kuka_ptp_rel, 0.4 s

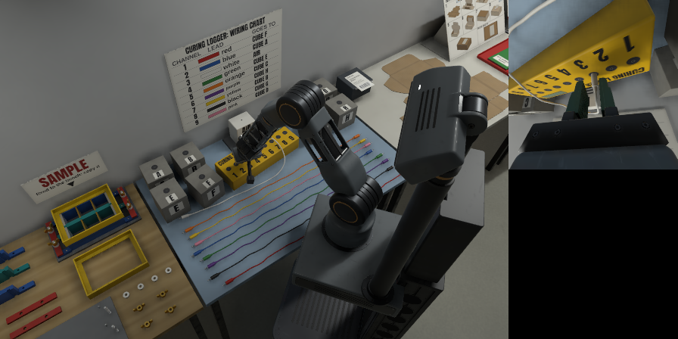R joints 19 34 119 -86 17 114, 482 -205 108, 30 -41 -86, 79 62 -2, 21. Torso joints 549. Base. Camera 79 667 1242, 24 -57 -78, -94 -34 -4

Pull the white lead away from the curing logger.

PTP_REL {A1 0.98, A2 -6.54, A3 2.75, A4 22.70, A5 1.99, A6 -14.10}
